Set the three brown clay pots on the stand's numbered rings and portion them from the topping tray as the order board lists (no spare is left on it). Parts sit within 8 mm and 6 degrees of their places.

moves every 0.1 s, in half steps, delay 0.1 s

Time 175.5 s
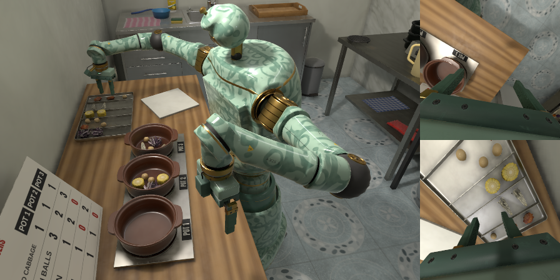C537 R370678585500600501403500523050e440617601 L503643366500600500544499410110e571613365

R504500507 B499499503
R506498508500502500500 B499499504
R508498511 B499499505
R506498511500502500500 B499498506
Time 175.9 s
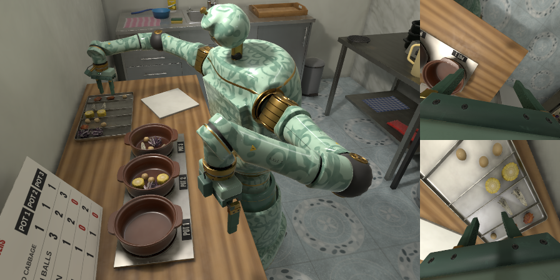C537 R370678585501600501403500523050e440618602 L505643366500600500546499411110e573613366

R507500514500504500500 B499498507
R508500516500504500500 B498498508
R511498517500504500500 B498497509
R513498520500504500500 B498497511
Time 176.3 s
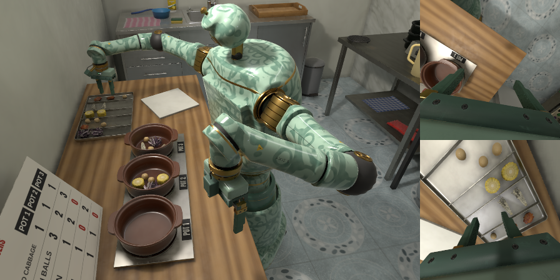C537 R370678585501600501403500523050e440618602 L508643366500600500547500412110e575613367

R511500521500504500500 B498497512
R514500522500506500500 B498497512
R515498524500506500500 B498496513
R516498526500506500500 B497496514
